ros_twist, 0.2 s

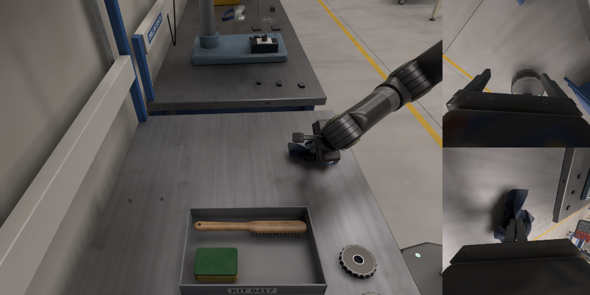R 363 -558 958, -41 -48 -78, -50 -60 63, 2. L 642 234 995, 0 0 -100, 0 -100 0, 110. Camera 1010 -242 1547, -50 -57 -65, -72 69 -5

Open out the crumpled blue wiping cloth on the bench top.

right_twist: {linear: {x: 0.052, y: 0.053, z: -0.071}, angular: {x: -0.10, y: 0.14, z: -0.02}}
right_gripper: {position: 0.000}
left_twist: {linear: {x: 0.000, y: -0.001, z: 0.000}, angular: {x: 0.00, y: 0.00, z: 0.00}}
left_gripper: {position: 0.110}
